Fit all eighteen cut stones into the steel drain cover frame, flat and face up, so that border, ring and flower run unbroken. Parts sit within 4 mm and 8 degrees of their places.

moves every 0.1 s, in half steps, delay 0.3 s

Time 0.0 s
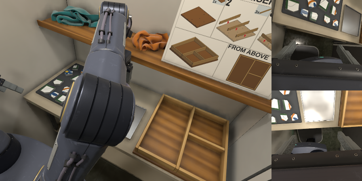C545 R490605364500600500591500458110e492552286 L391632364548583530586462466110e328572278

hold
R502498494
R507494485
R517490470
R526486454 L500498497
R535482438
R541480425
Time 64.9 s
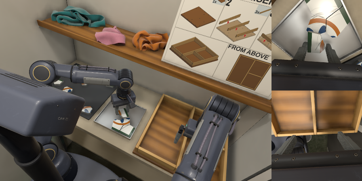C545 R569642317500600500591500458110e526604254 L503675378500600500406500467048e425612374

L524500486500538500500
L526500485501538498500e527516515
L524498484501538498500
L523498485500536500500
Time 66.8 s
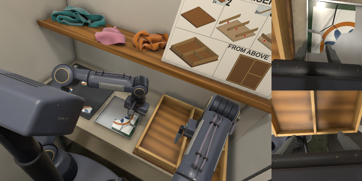C545 R569642317500600500591500458110e526604254 L519676370500600499410500543048e441620379

L498504499
L497504500
L497504500
hold
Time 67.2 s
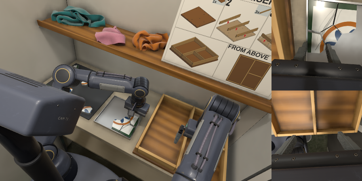C545 R569642317500600500591500458110e526604254 L519677370499600500410499544048e442620379

hold
L498498499
hold
hold
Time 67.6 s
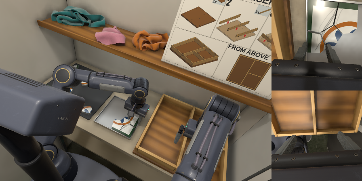C545 R569642317500600500591500458110e526604254 L519678370499600500410499544048e442620380

L497498497
L497498495
hold
L498498499501498498515
L497498500501498498508
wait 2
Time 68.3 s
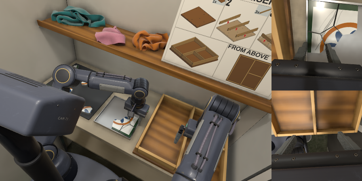C545 R569642317500600500591500458110e526604254 L519678369499600500410499544048e442620380

hold
hold
L498500499
hold
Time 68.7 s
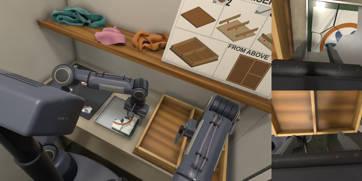C545 R569642317500600500591500458110e526604254 L519678370500600500410500543056e441620379

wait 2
L498496499
L497494500
L496490499
L492486504498498499500
L478486518498490499500
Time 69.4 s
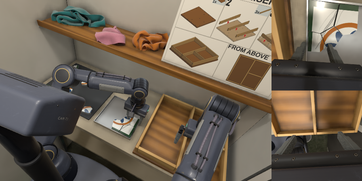C545 R569642317500600500591500458110e526604254 L519678370500600500410500543056e441620379

L458488535500480500504
L442492545500470500500
L431496552500466500500
L424500557500464500500
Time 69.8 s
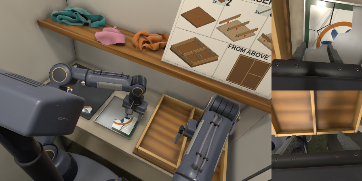C545 R569642317500600500591500458110e526604254 L517676371500600500408500540056e439619379

L426500558499464502500
L425498560499462502500
L427496556500464500500
L429494558502464501500e446492487
